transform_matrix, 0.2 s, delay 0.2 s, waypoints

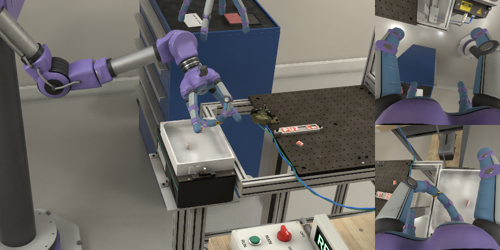R 732 -373 99, 42 -63 -65, -68 25 -69, 5, tips 0 -12 162, 122 0 174, 0 13 162, -122 0 174. L 737 -31 270, 0 0 -100, -37 -93 0, 195, tips 0 110 179, 110 0 179, 0 -110 179, -110 0 179. Camera 494 -1884 1105, 8 83 -55, 100 -6 5
right matrix: -0.596 -0.683 0.422 0.732 -0.735 0.252 -0.630 -0.373 0.324 -0.685 -0.652 0.099; gripper: 0.005; thumb: 0.000 -0.012 0.162; index: 0.122 0.000 0.174; middle: 0.000 0.013 0.162; ring: -0.122 0.000 0.174
left matrix: 0.929 -0.370 -0.003 0.737 -0.370 -0.929 -0.001 -0.031 -0.002 0.002 -1.000 0.270; gripper: 0.195; thumb: 0.000 0.110 0.179; index: 0.110 0.000 0.179; middle: 0.000 -0.110 0.179; ring: -0.110 0.000 0.179

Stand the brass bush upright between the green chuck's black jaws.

right matrix: -0.548 -0.699 0.459 0.736 -0.751 0.169 -0.639 -0.370 0.369 -0.695 -0.618 0.099; gripper: 0.000; thumb: 0.000 -0.009 0.161; middle: 0.000 0.009 0.160
left matrix: 0.929 -0.369 -0.003 0.737 -0.369 -0.929 -0.002 -0.031 -0.002 0.003 -1.000 0.270
